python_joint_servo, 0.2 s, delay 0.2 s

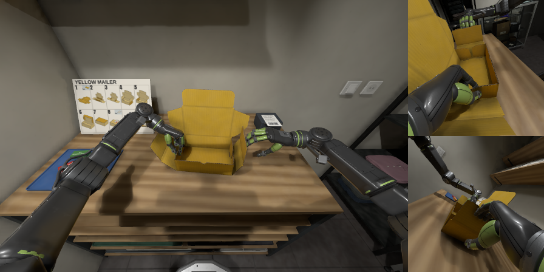R joints 48 56 -46 82 146 -67 -81, 492 -203 110, 9 69 -72, 11 71 69, 65, tips 15 6 125, 21 87 126, 4 87 125, -13 87 122, -28 89 109. L joints 67 23 -49 53 104 -96 -47, 519 112 60, -43 -17 -89, -15 98 -11, 0, tips 15 -40 124, 17 -52 125, 7 -45 63, -10 -43 56, -22 -42 51. Torso joints 344. Base. Head 0 40. Camera 107 -1 502, 77 0 -64, 0 -100 0
right.servo_j([0.845, 0.980, -0.801, 1.423, 2.542, -1.175, -1.416])
right.gripper.move(0.065)
right.move_thumb(0.015, 0.006, 0.125)
right.move_index(0.021, 0.087, 0.126)
right.move_middle(0.004, 0.087, 0.125)
right.move_ring(-0.013, 0.087, 0.122)
right.move_little(-0.028, 0.089, 0.109)
left.servo_j([1.166, 0.402, -0.856, 0.931, 1.821, -1.683, -0.816])
left.gripper.move(0.000)
left.move_thumb(0.015, -0.040, 0.124)
left.move_index(0.017, -0.052, 0.125)
left.move_middle(0.007, -0.045, 0.063)
left.move_ring(-0.010, -0.043, 0.056)
left.move_little(-0.022, -0.042, 0.051)
torso.move(0.344)
base.move(0.000, 0.000, 0.000)
head.move(-0.001, 0.697)

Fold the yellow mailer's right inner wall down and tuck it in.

right.servo_j([0.820, 0.888, -0.783, 1.478, 2.510, -1.071, -1.389])
right.gripper.move(0.066)
right.move_index(0.021, 0.087, 0.125)
right.move_middle(0.004, 0.086, 0.125)
right.move_little(-0.028, 0.088, 0.109)
left.servo_j([1.168, 0.397, -0.859, 0.920, 1.820, -1.688, -0.816])
left.move_thumb(0.018, -0.061, 0.115)
left.move_index(0.021, -0.029, 0.115)
torso.move(0.343)
